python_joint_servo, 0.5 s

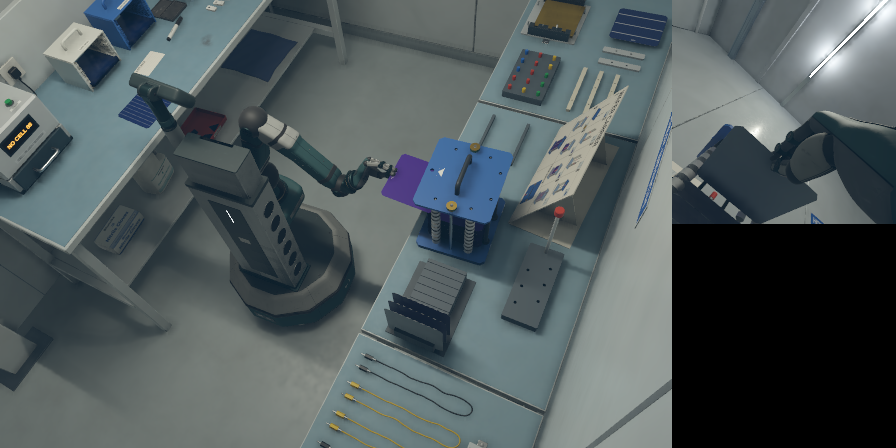R joints 91 5 131 -91 -3, 67 -531 164, -4 -99 14, 4 14 99, 0, tips 16 41 123, 25 51 126, 9 51 125. Torso joints 237. Base. Camera -837 -1003 1564, 41 34 -85, 41 -90 -16
arm.servo_j([1.583, 0.091, 2.284, -1.588, -0.048])
arm.gripper.move(0.000)
arm.move_thumb(0.016, 0.041, 0.123)
arm.move_index(0.025, 0.051, 0.126)
arm.move_middle(0.009, 0.051, 0.125)
torso.move(0.237)
base.move(0.000, 0.000, 0.000)

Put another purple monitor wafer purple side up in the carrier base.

arm.servo_j([1.587, 0.155, 2.196, -1.528, -0.037])
arm.move_thumb(0.019, 0.061, 0.116)
arm.move_index(0.022, 0.043, 0.123)
arm.move_middle(0.005, 0.040, 0.119)
base.move(0.000, 0.000, 0.001)
